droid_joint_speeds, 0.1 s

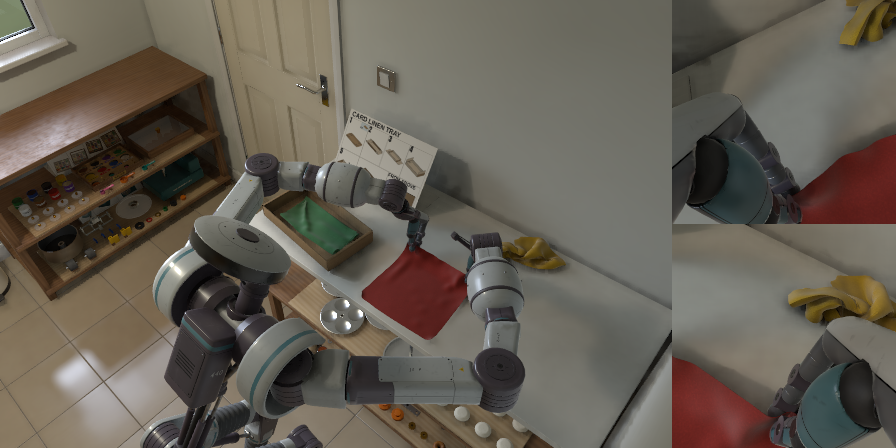R joints 125 53 -93 94 81 -65 46, 818 -242 852, -27 16 -95, 96 4 -27, 0, tips 20 49 153, 30 65 156, 6 61 155. L joints 125 30 -93 94 73 -71 73, 812 -12 852, -26 -19 -95, -96 -3 27, 0, tips 22 -44 155, 30 -62 155, 6 -62 155. Torso joints 308. Base. Camera -259 -816 2293, 47 53 -71, 71 -70 -6

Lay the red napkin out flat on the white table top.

[-0.04, -0.07, 0.01, -0.15, 0.01, 0.03, -0.08, 1.00, 0.000, 0.000, 0.000, 0.000, 0.000, 0.000, 0.000, 0.000, 0.000, -0.04, -0.03, 0.00, -0.12, 0.00, 0.04, -0.08, 1.00, 0.000, 0.000, 0.000, 0.000, 0.000, 0.000, 0.000, 0.000, 0.000, 0.000, 0.000, 0.000, 0.00]
